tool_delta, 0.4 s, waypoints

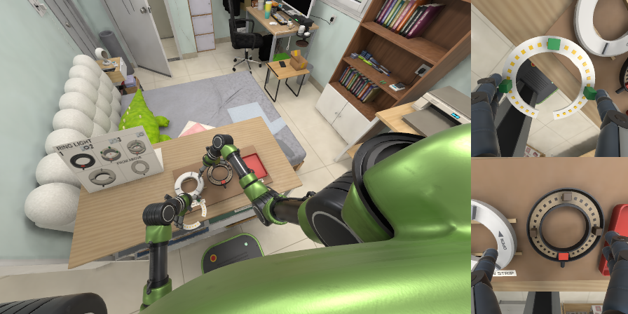R -122 816 419, 0 100 0, 91 0 42, 126, tips 0 -85 139, 12 84 141, -12 84 140. L -211 766 181, 0 100 0, 49 0 87, 126, tips 0 77 144, 12 -76 145, -12 -76 145. Base. Camera 1705, 0 85 53, 100 0 0

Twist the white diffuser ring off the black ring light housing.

R504530500499500508500t500500500i500500500m500500500 L501500500500501500495t500492503i500506502m500508503 B500500500
